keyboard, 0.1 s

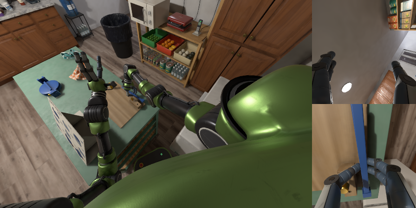R -203 764 537, 13 99 -1, 59 -7 81, 9, tips 0 -14 144, 12 12 146, -12 12 146. L -270 283 382, -6 -76 64, -8 65 76, 126, tips 0 75 145, 12 -74 147, -12 -74 147. Base. Camera 818, 0 87 49, 100 0 0

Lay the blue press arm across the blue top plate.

R> d4 f2 w7 i1 q5 x9
